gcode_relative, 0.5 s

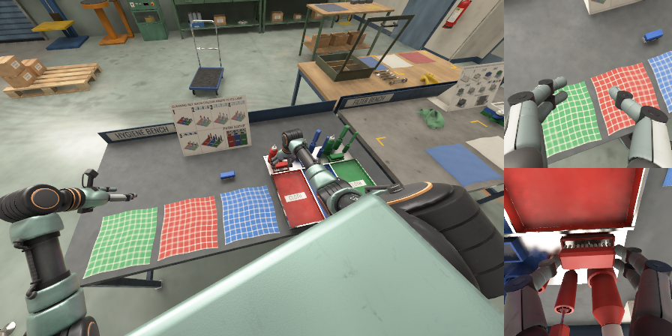R 543 -434 53, 14 -4 -99, 25 97 0, 75, tips 0 -48 145, 12 45 147, -12 45 147. L 575 254 249, 43 -30 -85, -58 -82 0, 61, tips 0 40 145, 12 -38 146, -12 -39 146. Base. Head -27 54. Camera 119 -34 791, 52 -27 -81, -45 -89 0

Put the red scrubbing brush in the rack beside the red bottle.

T1 G91 G1 X-0.9 Y-0.1 Z-12.1 A0.0 B0.0 C0.0 S60.6
T2 G91 G1 X0.0 Y0.0 Z0.0 A0.0 B0.0 C0.0 S61.7
